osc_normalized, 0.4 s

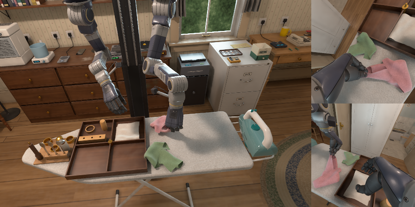R 391 -34 1043, 8 47 -88, 99 4 11, 50, tips 15 14 124, 21 79 125, 4 80 125, -13 80 122, -27 82 109. L 497 200 985, -41 19 -89, -82 36 45, 0, tips 14 -44 125, 23 -52 126, 4 -53 126, -13 -47 121, -27 -49 110. Base. Camera 1123 97 1649, -77 3 -64, 8 100 -5

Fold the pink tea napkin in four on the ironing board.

[0.000, 0.000, 0.000, 0.000, 0.000, 0.000, -0.04, 0.000, 0.000, 0.000, 0.000, 0.000, 0.000, 0.000, 0.000, 0.000, 0.000, 0.000, 0.000, 0.000, 0.000, 0.000, -0.103, 0.056, 0.298, -0.077, -0.173, -0.003, 1.00, 0.000, 0.000, 0.000, 0.000, 0.000, 0.000, 0.000, 0.000, 0.000, 0.000, 0.000, 0.000, 0.000, 0.000, 0.000, 0.000, 0.000, 0.000]
